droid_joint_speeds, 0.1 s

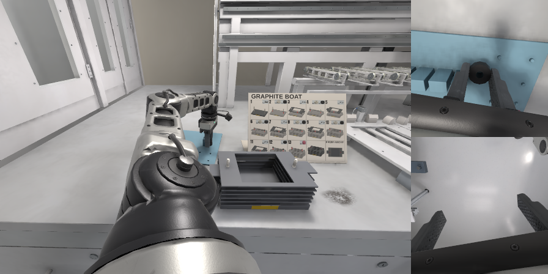R joints 95 18 68 110 78 107 49, 160 -554 1023, 0 0 -100, 0 100 0, 110. L joints 66 94 -78 48 99 -83 100, 230 742 873, 0 0 -100, -54 -84 0, 30. Torso joints 358. Base. Head 77 28. Camera 61 89 1260, 20 86 -47, 97 -23 0

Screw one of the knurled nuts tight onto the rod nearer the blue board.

[-0.01, 0.00, 0.01, 0.01, 0.01, -0.01, 0.00, 0.00, 0.59, 0.40, 0.11, 0.96, -0.40, -0.54, 0.63, 1.00, 0.004, 0.000, 0.000, 0.00, 0.00, 0.00]
